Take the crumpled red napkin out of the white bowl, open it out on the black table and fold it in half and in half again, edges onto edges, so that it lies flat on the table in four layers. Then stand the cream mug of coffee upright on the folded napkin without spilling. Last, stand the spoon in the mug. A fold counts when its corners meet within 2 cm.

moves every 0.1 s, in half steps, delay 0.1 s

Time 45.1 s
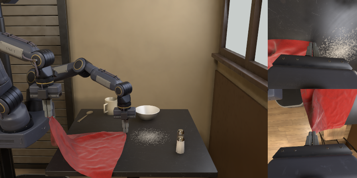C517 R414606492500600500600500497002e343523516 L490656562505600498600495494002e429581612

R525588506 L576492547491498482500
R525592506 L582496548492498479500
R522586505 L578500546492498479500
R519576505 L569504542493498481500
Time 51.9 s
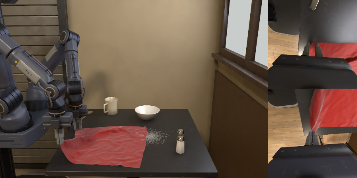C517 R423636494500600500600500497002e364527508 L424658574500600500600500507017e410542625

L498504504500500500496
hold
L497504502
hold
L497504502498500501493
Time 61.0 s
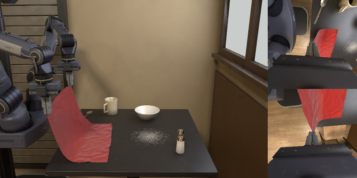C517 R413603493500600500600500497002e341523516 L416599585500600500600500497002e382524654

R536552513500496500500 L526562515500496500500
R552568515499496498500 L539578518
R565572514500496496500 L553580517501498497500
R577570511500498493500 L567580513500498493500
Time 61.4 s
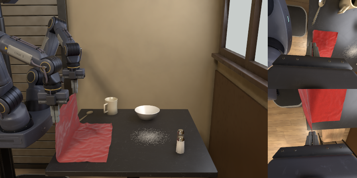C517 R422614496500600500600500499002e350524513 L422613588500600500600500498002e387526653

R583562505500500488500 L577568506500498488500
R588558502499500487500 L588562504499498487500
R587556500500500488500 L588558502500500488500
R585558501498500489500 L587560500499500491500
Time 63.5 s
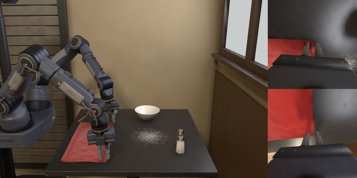C517 R469656496510599500599490500020e402548504 L469656589511599500599489500020e421552638

R489432516502510499500 L502436485501512502500
R474446526503522498500 L494448475501524502500
R466476533504534500500 L494476471501534502500
R463494539504540500500 L495494465501540502500
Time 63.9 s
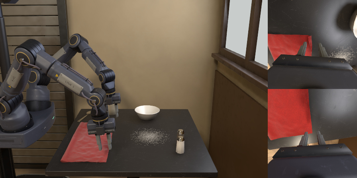C517 R468645499511599501599489492038e397542506 L470645586510600500599490492040e419550638

R462498540506540499500 L493498462501540502500
R459498544506540499500 L492500460503540501500
R460500541506538499500 L494500459503538501500
R461500543506538499500 L494502459502540503500
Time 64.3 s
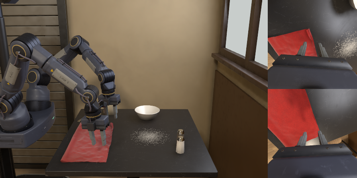C517 R460645507512599501593489464040e392537510 L469644578508600498593492464040e421553635

R460500541504540500500 L493500462501540502500
R459500544504540500500 L493500462501540502500
R459500544506540499500 L492500460501540502500
R460500541506540499500 L494500459501540502500
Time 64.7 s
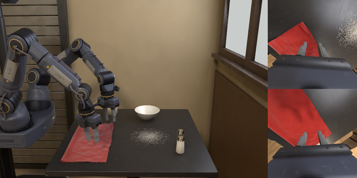C517 R452645516513599501579490439040e388532515 L468645570506600498579494439040e423557631

R458500542506540499500 L494500459501540502500
R458500542506540499500 L495500461503538501500
R460500541506538499500 L493500462503538501500
R461500543504538500500 L493500462501540502500
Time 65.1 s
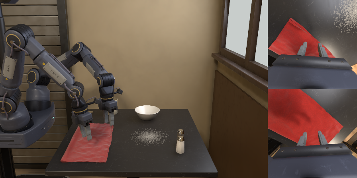C517 R444645524515599501558492419040e383529519 L467645561504600498559496419040e425561625

R461500543504540500500e485486533 L495500461501540502500
R459500544506540499500e483486534 L494500459501540502500
R458500542506540499500 L492500460501540502500
R460500541506540499500 L493500462501540502500
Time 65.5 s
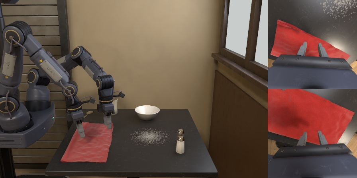C517 R436646533516599501534495406040e379525525 L466646553502600499534498406040e425566618

R462500540506538499500 L494500464503538501500
R467498534504532500500 L494500468503532501500
R473498529504526500500 L496500474501524502500
R483500518503516501500 L498500485500516500500
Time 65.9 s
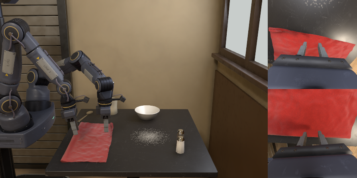C517 R429646540517598500508499400040e375523531 L465646545501600500508500400040e425571611

R489500512502508499500 L497498492500510500500
R494498506500504500500
hold
hold
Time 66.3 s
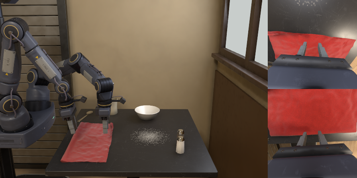C517 R426646543518598500500500400040e374522533 L465646543500600500499500400040e424573608

L497500521499500498472
L494504546e514480553
L490506579500500496500
L486508598499500494500
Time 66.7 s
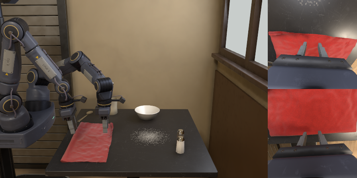C517 R426646543517598500500500400040e374522533 L465646547501600500499500400040e426571613

L483506609500500493500
L482508615500500493500
L484510614501500494500
L484514604500500496500
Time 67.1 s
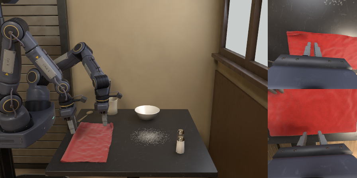C517 R426646543517598500500500400040e374523533 L462648568506600500499500400012e426560633

L487524581501500497500
L492534559
L503536536
L512530523500500500500
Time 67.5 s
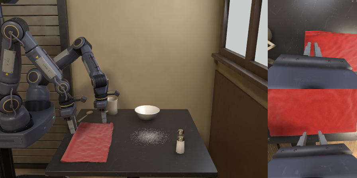C517 R426646543517598500500500400040e374523533 L460653585509600500499500400012e423556646

L525516510
L534504502
L538500500
L538500500
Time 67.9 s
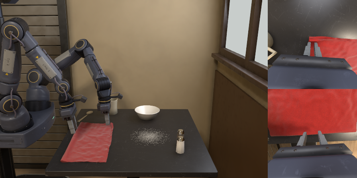C517 R427646543517598500500500400040e374523533 L465657588508600500499500400012e426559647

L539498499
L538498497
L534488493
L525478487500500500528
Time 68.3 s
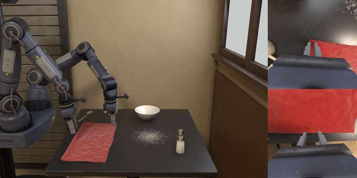C517 R427646543517598500500500400040e374523533 L473658588508600500499500400012e428563645

L511458465
L496448444
L481458416499500503500e500506443
L472478398501500506500e503522425
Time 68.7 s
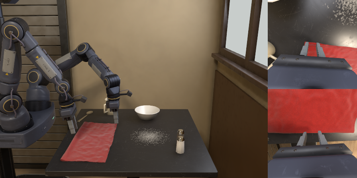C517 R427646543517598500500500400040e374522533 L476650581508600500499500400034e428563640

L467490386500500507500
L465490387500500507500
L468492395
L470492406500500504500
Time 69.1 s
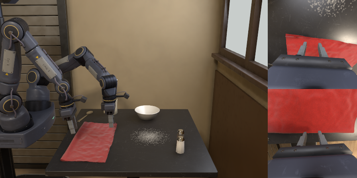C517 R427646543517598500500500400040e374522533 L470647559503600500499500400040e428568624

L476492428500500504500
L484494451
L493498478
hold
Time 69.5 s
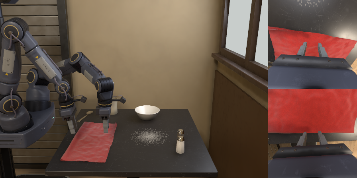C517 R426646543517598500500500400040e374523533 L465646544500600501499501400040e425573609

hold
hold
hold
L499500522500500500472
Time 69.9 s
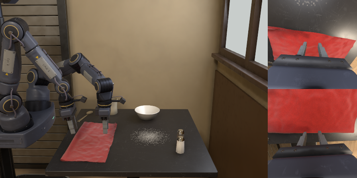C517 R426646543517598500500500400040e374523533 L465646543500600500499500400040e425574608

L501502544
L506504574
L508504592
L508506603
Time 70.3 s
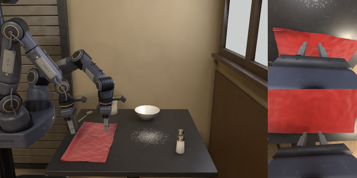C517 R427646543517598500500500400040e374523533 L466647553500600500499500400036e426570616

L509508610e510478595
L508508611
L508510603
L507518583
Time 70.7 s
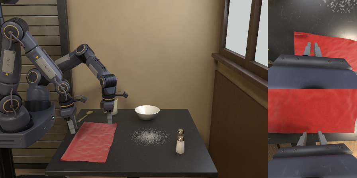C517 R427646543517598500500500400040e374523533 L468649575500600500499500400012e428565635

L505528565
L504532545
L506530532
L513522518
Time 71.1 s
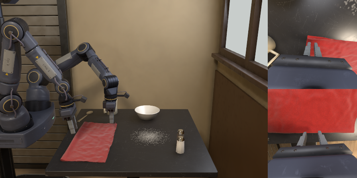C517 R426646543517598500500500400040e374523533 L469655587500600500499500400012e428564645

L521512503
L522506498
L515506498
L508506502
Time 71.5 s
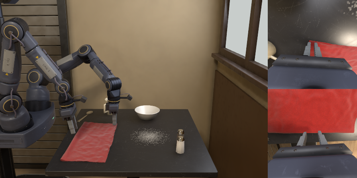C517 R427646543517598500500500400040e374523533 L473658588500600500499500400012e430567645

L503504501
L500502500
hold
L498502501
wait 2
L498498501
L501482497
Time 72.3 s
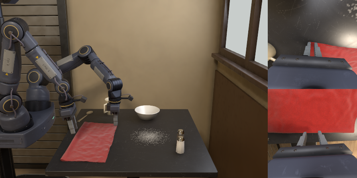C517 R426646543517598500500500400040e374523533 L474658588500600500499500400012e430568644

L503462489
L497452457
L487456426500500500528
L480468404
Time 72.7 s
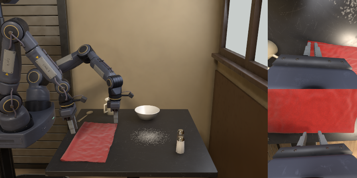C517 R427646543517598500500500400040e374523533 L475652585500600500499500400012e429566642

L481476397500502500500
L480486395500504500500
L480490395500506500500
L481492401499506498500
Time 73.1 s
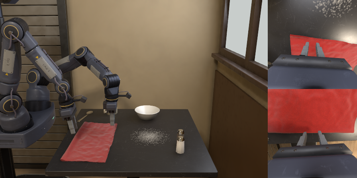C517 R427646543517598500500500400040e374523533 L471647564500600501498501400031e429568626

L482492410499506498500
L486494431
L489496452
L496498479
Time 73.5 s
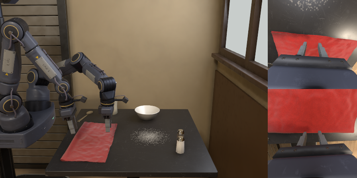C517 R426646543517598500500500400040e374523533 L468646546500600501494501400040e425574610

L497498495498502501500
L499498503
hold
R499502503 L498502501
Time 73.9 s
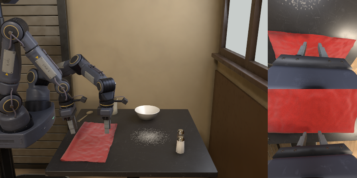C517 R427646543517598500500500400040e374523533 L467646543500600500493500400040e425575607

R507514507500506500500 L498516501
R515528512500510500500 L498532501
R517540513500510500500 L498544501500502500500
R512542511500508500500 L498544501
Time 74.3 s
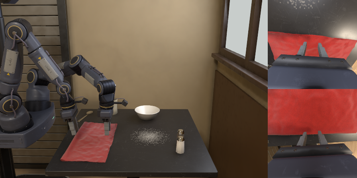C517 R428649544517599499496500400040e379524536 L467649542499600500493500400040e425577607

R505542508 L498540501
R500534504 L498532501
R498518501 L498518501e506516501
R498506501
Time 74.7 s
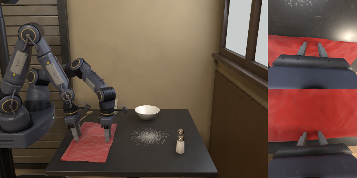C517 R430657545517599499492500400040e389528541 L467658542499600500493500400040e426581606

hold
R498502501500500500490 L498504501500500500490
R498502501500500500490 L498504501500500500490
R498502501500500500490 L497502502500500500490
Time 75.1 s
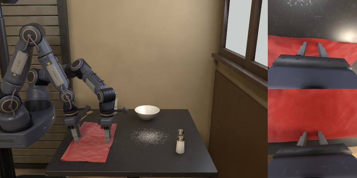C517 R430658545517599499493500400040e389528542 L467658542500600500492500400040e427581607

R498502501500500500490
R498502501499500498490 L499504503500500500490
R498502501499500498490 L498504501500500500490
L498502501500500500490
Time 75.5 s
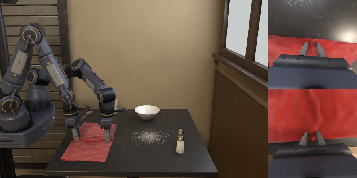C517 R430658545517598499492500400030e389528542 L467658542500600500492500400030e427581607

R499502498500500500490
R497502499500500500490 L498504501500500500490
R498502501500500500494 L498504501500500500490
R498502501500500500495 L499502503500500500490
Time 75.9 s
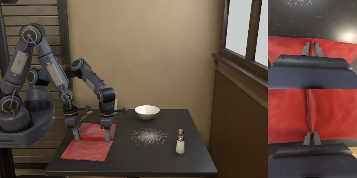C517 R430658545518598499492500400011e389528542 L467658542500600500492500400020e427581607

hold
L498504501500500500495
L498504501500500500495
L497502502500500500495
hold
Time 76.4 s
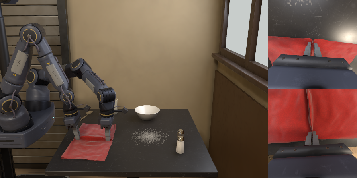C517 R430658545518598499492500400003e389528542 L467658542500600500492500400011e427581607

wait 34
R498500501 L499500503
R498486501 L499486503
R498470501 L498470501
R498460501 L497458499
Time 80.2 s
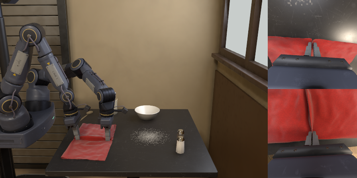C517 R430657545517598499492500400003e388528542 L467658543500600500492500400007e427581607

R498462501 L498460501
R498476501 L498476501
hold
hold
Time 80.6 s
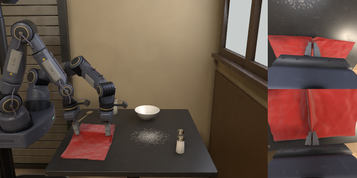C517 R430650545518598499492500400003e381525539 L467651542500600500492500400007e426577608

hold
R498500501 L499500503
R498512501 L499512503
R498524501 L498526501
R498528501 L498532501
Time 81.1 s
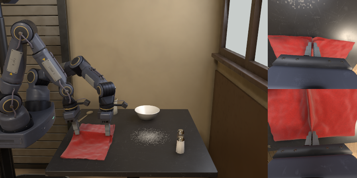C517 R430651545518598499492500400003e382525539 L467652542500600500492500400007e426578607

R498526501 L498528501500500500514
R498516501
L497504502
hold
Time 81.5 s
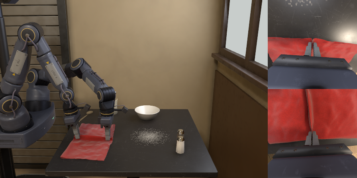C517 R430657545517598499492500400003e388527541 L467657542500600500492500400007e426580607

hold
hold
hold
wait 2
L499498498
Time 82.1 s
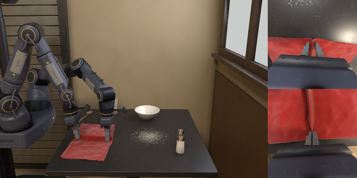C517 R430657545518598499492500400003e388527541 L467657542500600500492500400021e426580607

L500500496
L498506497
L497508499
L498506501
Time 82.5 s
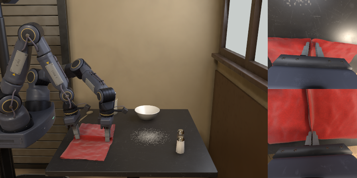C517 R430657545518598499492500400003e388527541 L467658542500600500492500400021e426581606

hold
L498502501500500500490
L498502501500500500490
L498502501500500500490
L498502501500500500491
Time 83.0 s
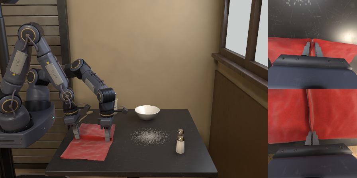C517 R430657545518598499492500400003e388527541 L467658542500600500492500400012e426581606

L497502502500500500494
L497502502500500500494
L498502501500500500494
hold
L498502501
